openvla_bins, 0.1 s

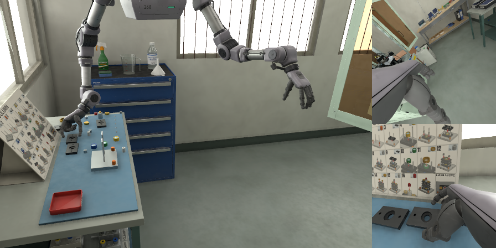R -579 54 1482, 12 97 -23, -99 9 -12, 42, tips 15 8 125, 24 85 126, 5 43 74, -11 40 66, -27 38 59. L 490 -99 1322, -3 91 41, -49 -37 79, 96, tips 15 12 123, 26 -105 124, 5 -106 125, -16 -106 122, -40 -102 103. Base. Camera 703, 3 -91 -41

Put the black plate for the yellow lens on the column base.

128 129 128 128 128 128 113 128 128 128 128 128 128 128 128 128 128 128 128 128 128 128 128 128 128 128 128 128 255 128 128 128 128 128 128 128 128 128 128 128 128 128 128 128 128 128 128
